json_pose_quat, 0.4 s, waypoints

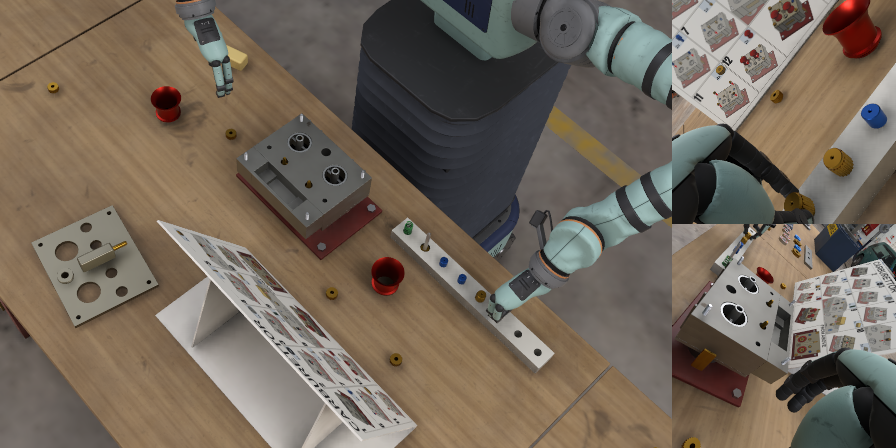R 476 -171 966, -1 0 -100, 36 93 0, 54, tips 13 6 105, 18 73 105, 3 72 105. L 380 429 842, 0 0 -100, -99 15 0, 4, tips 13 -27 104, 13 -50 105, 5 -37 56. Base. Camera 1048 630 2143, -38 -33 -86, -73 68 6
{"right": {"position": [0.476, -0.171, 0.966], "rotation": [0.003, -0.181, -0.984, -0.001], "gripper": 0.054, "thumb": [0.013, 0.006, 0.105], "index": [0.018, 0.073, 0.105], "middle": [0.003, 0.072, 0.105]}, "left": {"position": [0.380, 0.429, 0.842], "rotation": [0.001, -0.653, 0.758, 0.000], "gripper": 0.004, "thumb": [0.013, -0.027, 0.104], "index": [0.013, -0.050, 0.105], "middle": [0.005, -0.037, 0.056]}, "base": [0.000, 0.000, 0.000]}

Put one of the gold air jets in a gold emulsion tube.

{"right": {"position": [0.476, -0.172, 0.966]}, "left": {"position": [0.379, 0.429, 0.866], "rotation": [0.002, -0.652, 0.758, 0.000], "gripper": 0.000, "thumb": [0.014, -0.040, 0.100], "index": [0.015, -0.038, 0.101], "middle": [0.005, -0.037, 0.055]}}
